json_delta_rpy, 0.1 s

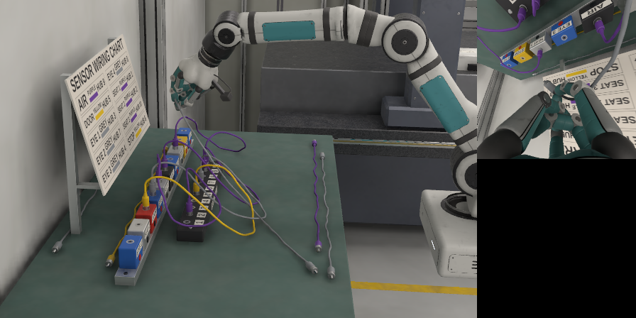R 796 -127 222, 54 -27 -80, 84 20 50, 22, tips 0 23 110, 9 -3 144, -16 -18 82, -5 9 145, -23 -8 146. Base. Camera 475 1664 738, 9 -93 -35, -100 -10 2

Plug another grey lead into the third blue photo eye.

{"arm": {"position": {"x": 6.2, "y": 3.0, "z": -2.8}, "rotation": {"roll": 4.8, "pitch": -2.1, "yaw": -4.0}, "grip": 0.12}}
